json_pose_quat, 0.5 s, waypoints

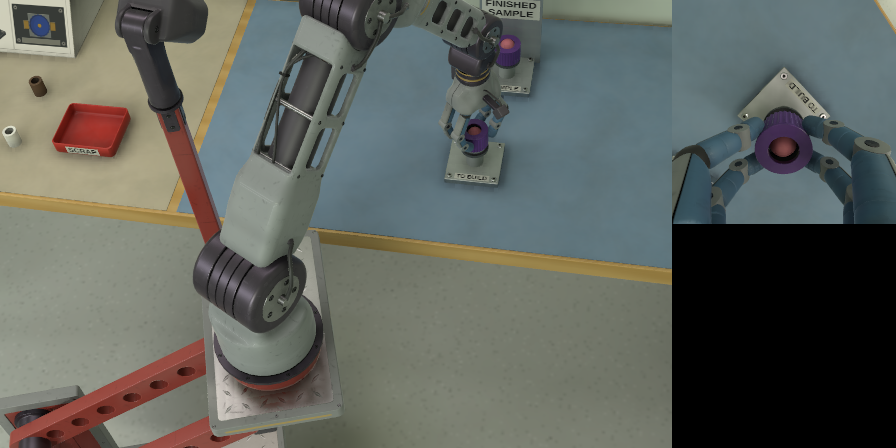R 671 373 922, 0 0 -100, -89 -45 0, 34, tips 18 -25 146, 18 25 146, -18 24 146, -18 -25 146. Base. Camera 427 -897 2412, -2 60 -80, 99 -13 -11
{"arm": {"position": [0.671, 0.373, 0.922], "rotation": [0.001, -0.851, 0.524, 0.001], "gripper": 0.034, "thumb": [0.018, -0.025, 0.146], "index": [0.018, 0.025, 0.146], "middle": [-0.018, 0.024, 0.146], "ring": [-0.018, -0.025, 0.146]}, "base": [0.000, 0.000, 0.000]}

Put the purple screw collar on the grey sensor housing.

{"arm": {"position": [0.671, 0.373, 0.917], "rotation": [0.002, -0.842, 0.539, 0.001], "gripper": 0.018, "thumb": [0.018, -0.019, 0.144], "index": [0.019, 0.015, 0.144], "middle": [-0.017, 0.015, 0.144], "ring": [-0.017, -0.016, 0.144]}}
